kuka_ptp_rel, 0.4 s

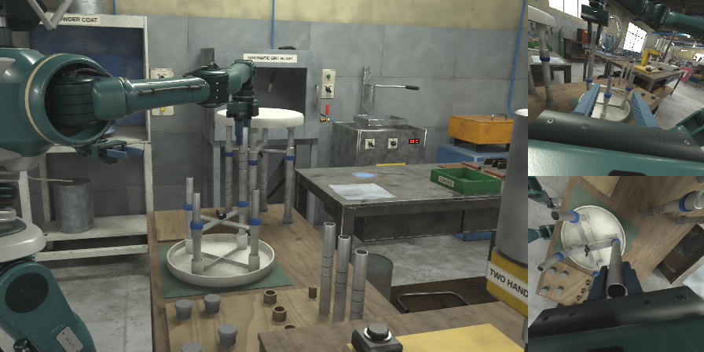R joints 94 18 -86 47 -91 96 -69, 623 -185 354, 0 0 -100, 99 12 0, 27. L joints 69 59 -101 91 12 54 -128, 459 143 292, 12 -99 0, -99 -12 0, 56. Torso joints 445. Base. Camera -476 -1082 607, 78 58 -25, 60 -80 2

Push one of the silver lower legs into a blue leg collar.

R: PTP_REL {A1 -0.45, A2 0.20, A3 -0.09, A4 0.33, A5 -0.12, A6 -0.45, A7 0.12}
R: GRIP(0.0)
